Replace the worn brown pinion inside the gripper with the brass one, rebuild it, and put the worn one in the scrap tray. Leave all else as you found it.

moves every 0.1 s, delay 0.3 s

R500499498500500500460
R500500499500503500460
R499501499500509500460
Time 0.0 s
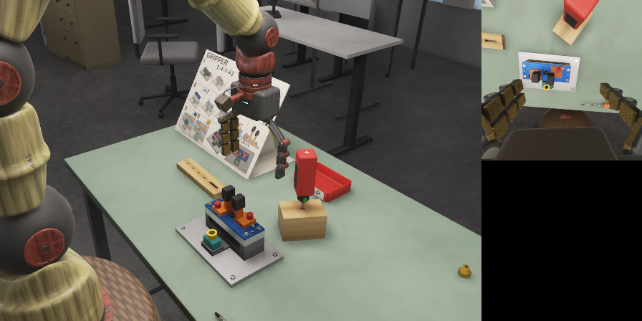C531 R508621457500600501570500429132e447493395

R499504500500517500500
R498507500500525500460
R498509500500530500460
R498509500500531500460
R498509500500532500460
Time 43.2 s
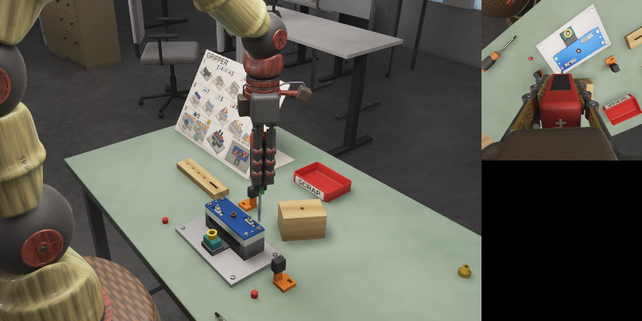C531 R511621452500600499489501599041e448493393

hold
Re506498506
R500498499
R500498499
hold
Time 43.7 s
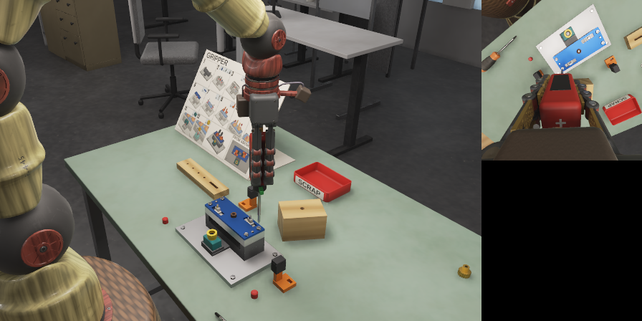C531 R511621452500600500490500599041e447493393

hold
R500498499
R500501499
R500503499
R500505499
R500505499500501500500
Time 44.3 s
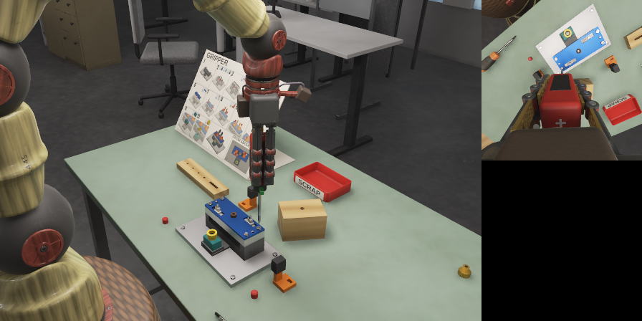C531 R511621452500600500490500599041e448493393

R500505498
R499504498500500500500
R499504498
R499506498
hold
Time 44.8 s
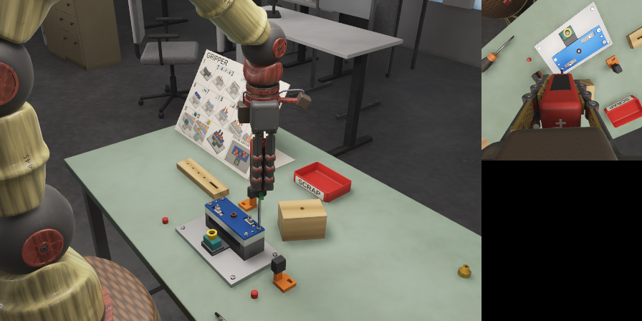C531 R511625452500600499490501600041e449494395

hold
hold
hold
hold
hold
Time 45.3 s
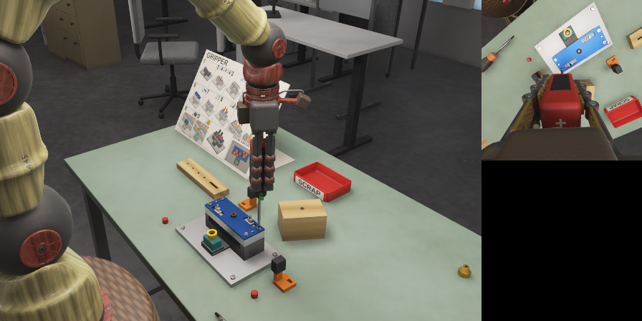C531 R511625452500600499490501600041e450494395

hold
hold
hold
hold
R499506497
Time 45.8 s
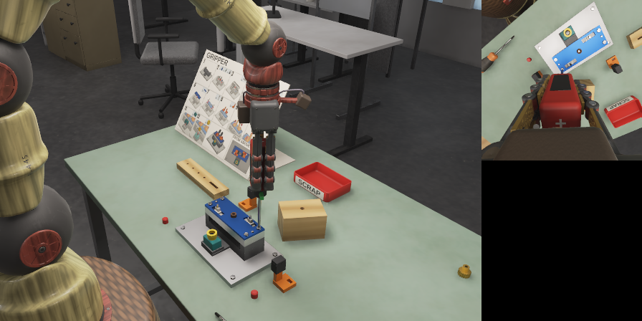C531 R511625452500600499490501600041e450494395

R499505498
hold
hold
hold
hold
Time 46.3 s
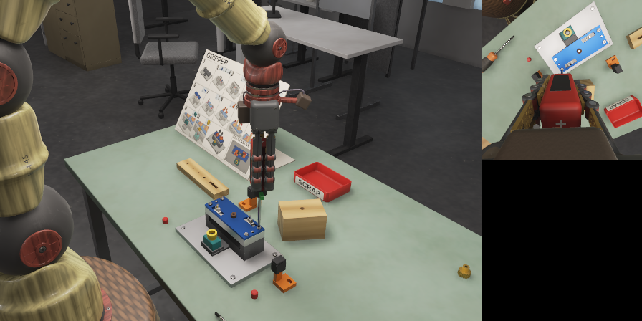C531 R511625452500600499490501600041e450494395

hold
hold
hold
hold
R499506497
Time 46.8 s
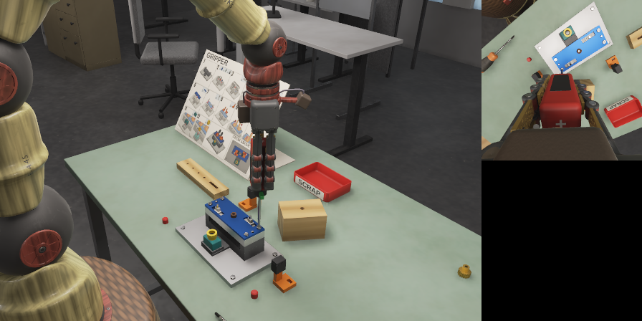C531 R511624452500600499490501600041e450494395

hold
R499506497
R499506498
hold
hold
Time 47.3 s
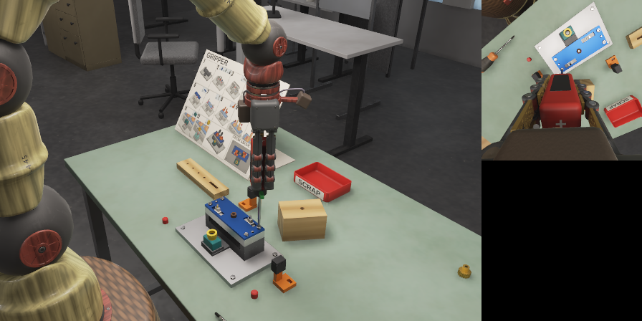C531 R511624452500600499490501600041e450494395

hold
hold
R498495497
R498484497
R496473496
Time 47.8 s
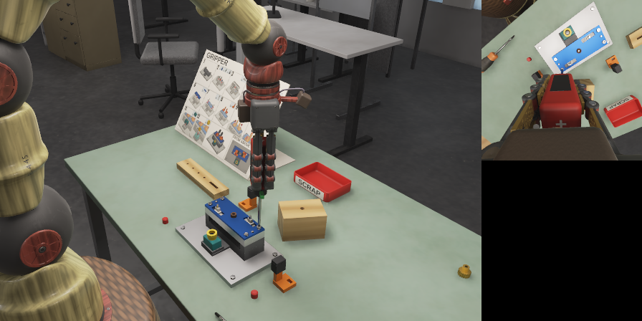C531 R511624452500600499490501600041e450494395

R492470493
R484483487
R480499483
R485513487
R495517495
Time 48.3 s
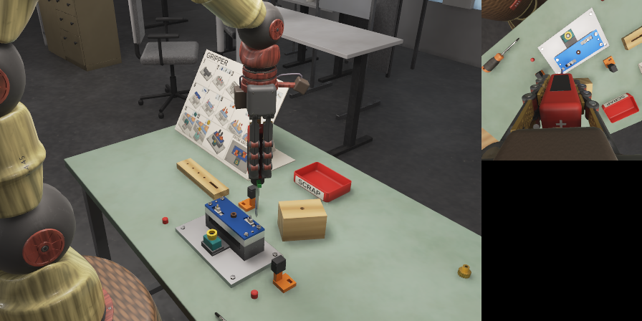C531 R509615451501600500490500600041e444492390

R500512499
R501504499
hold
hold
hold
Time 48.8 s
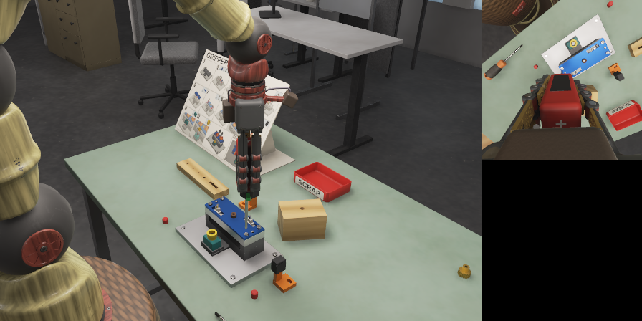C531 R504622447500600499490501599041e443491389

hold
R500499500
R500502499500500499500
R499504498
R499505498
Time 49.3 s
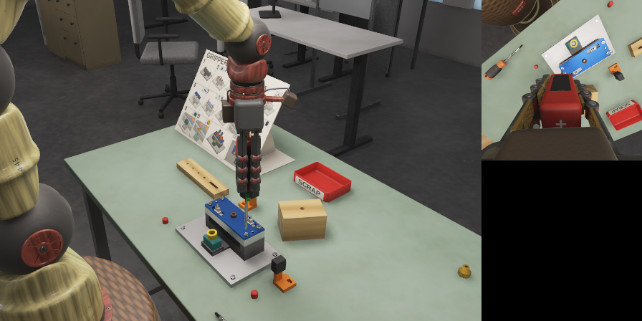C531 R504622447500600499490501600041e442491389

R500505499
R500505499
R500505498
R499506498
R499506498
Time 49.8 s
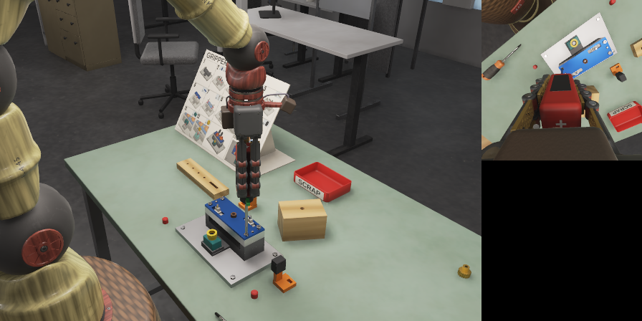C531 R504625447501600499490501599041e443492390

hold
hold
hold
R499506497
R499506497
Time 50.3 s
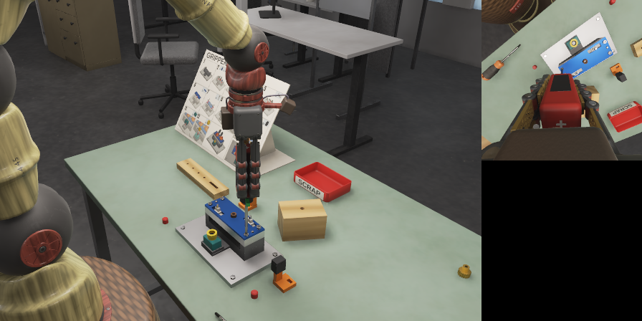C531 R504625447501600499490501600041e444492390

hold
hold
R499506497
R499505497
hold
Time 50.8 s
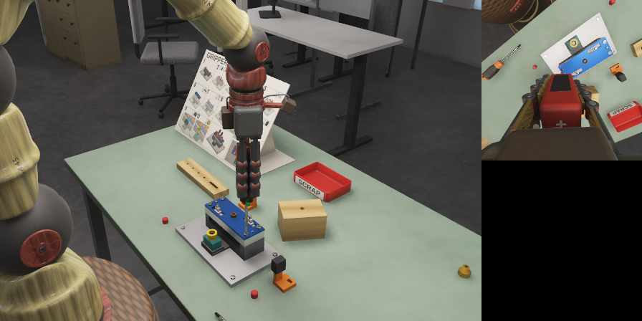C531 R504625447501600499490501600041e444492390

hold
hold
hold
hold
R499506498
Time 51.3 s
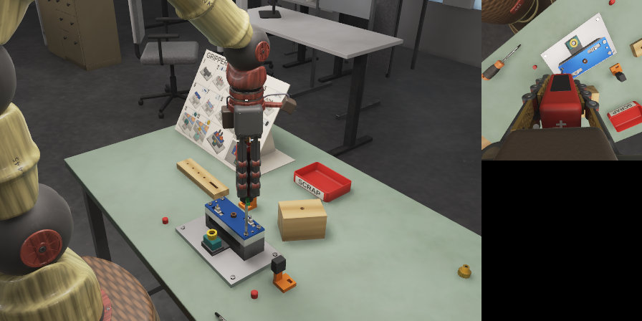C531 R504625447501600499490501600041e444492390

hold
R499506497
R499506497
R499505497
hold
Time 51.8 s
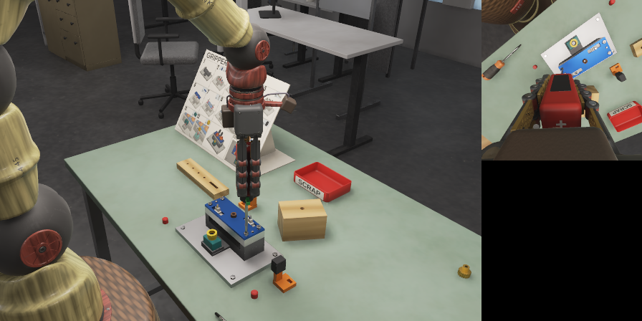C531 R504624447501600499490501600041e444492390

hold
hold
R499506497
hold
hold
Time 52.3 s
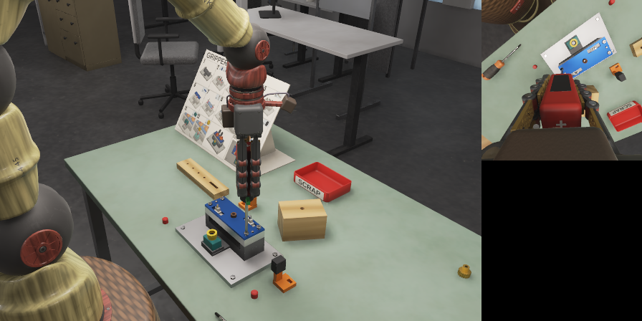C531 R504624447501600499490501600041e443492390

hold
hold
hold
R499497497
R499488498
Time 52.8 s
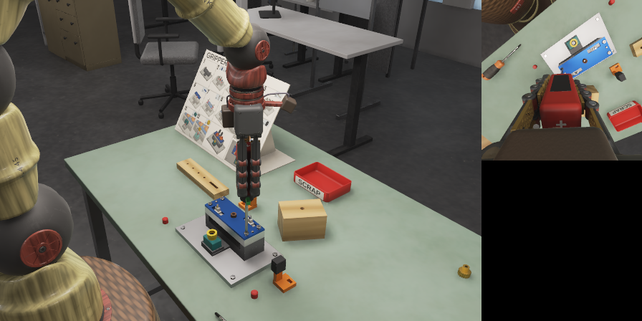C531 R504624447501600499490501600041e444492390

R498475499
R496467502
R488469513
R480476526
R474485536
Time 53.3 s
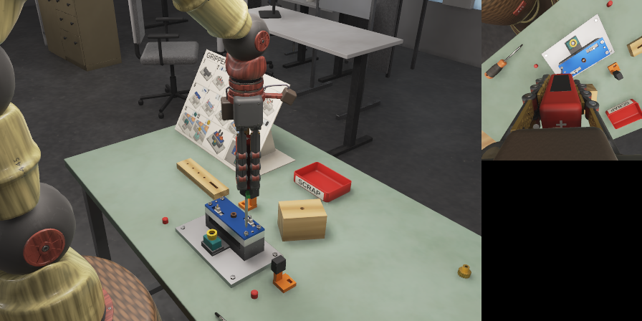C531 R504618447501600499490501600041e441491388

R471494540
R470500540
R471505538
R476513531
R482521522
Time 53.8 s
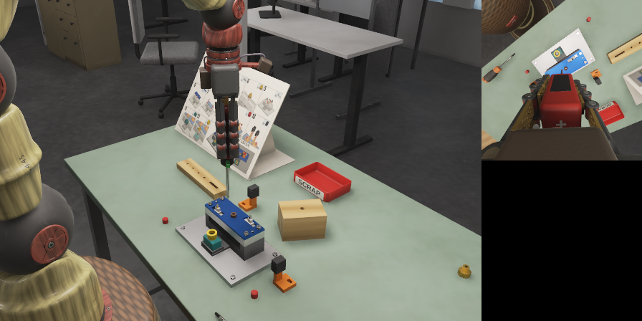C531 R492610463502600498490502599041e438490389

R490523511
R497519502
R500510497
hold
hold
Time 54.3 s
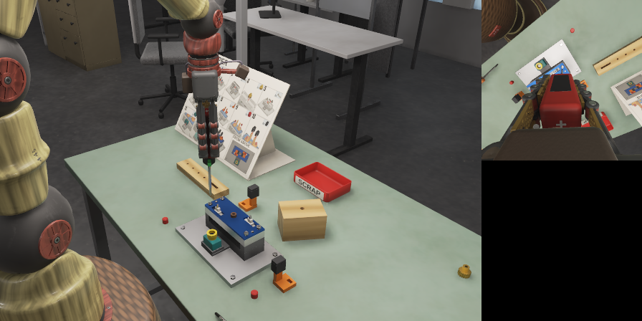C531 R482620476501600499490501599041e440493399

hold
R500499499
R500501499500500499500
R500503499
R499504499
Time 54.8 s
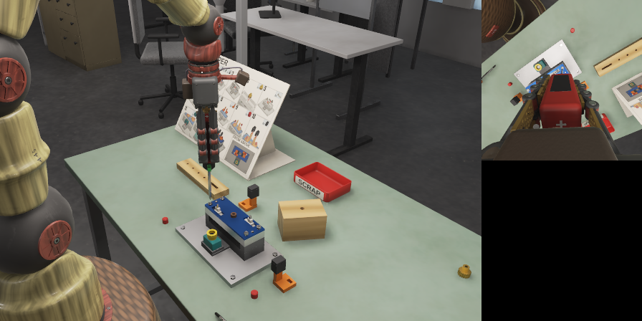C531 R482622476501600499490501600041e440493400

R499505498
R500505498
R500504498
R501505498
R500506498
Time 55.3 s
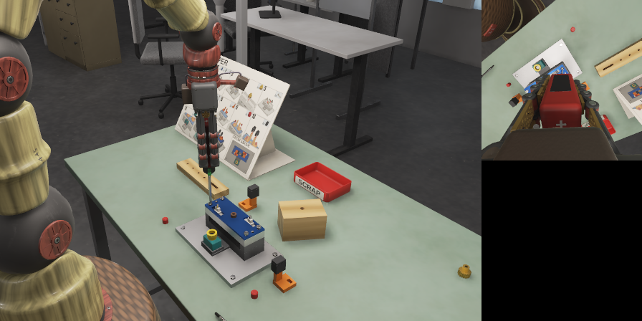C531 R482625476502600499490501599041e441494401

hold
hold
hold
hold
hold
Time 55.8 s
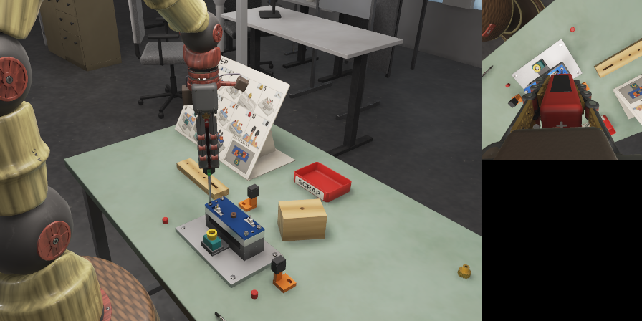C531 R482625476502600499490501600041e441494402

hold
hold
hold
hold
hold
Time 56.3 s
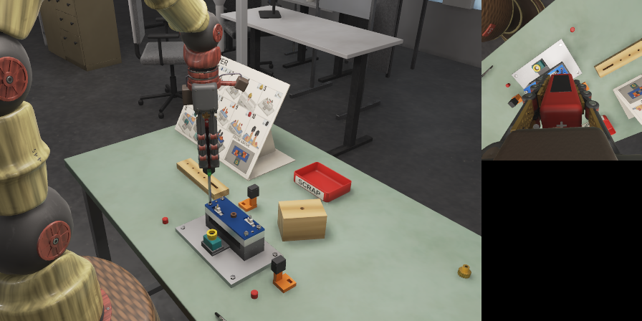C531 R482625476502600499490501600041e441494402

hold
hold
R500505496
hold
hold
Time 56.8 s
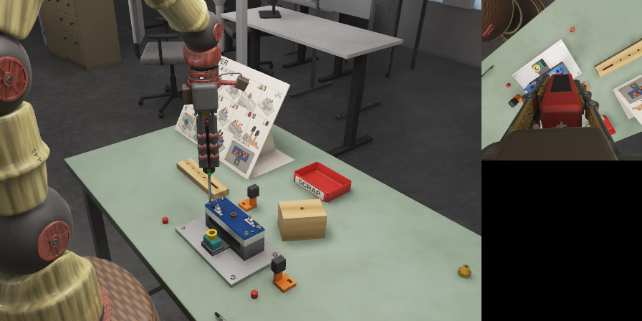C531 R482625476501600499490501600041e441494402

hold
hold
hold
R500505497
hold
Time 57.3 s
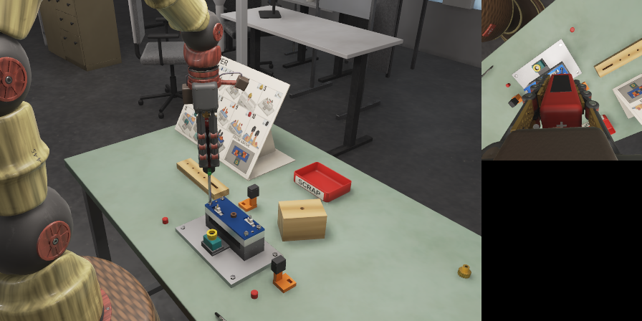C531 R482624476501600500490500600041e441494402

hold
hold
R499505497
hold
hold
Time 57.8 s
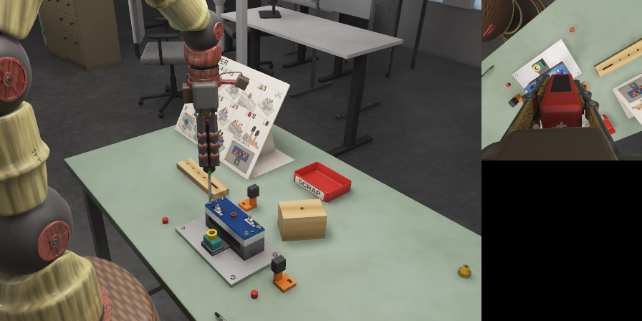C531 R482624476501600499490501600041e441494402

hold
hold
hold
R499495497
R500484497
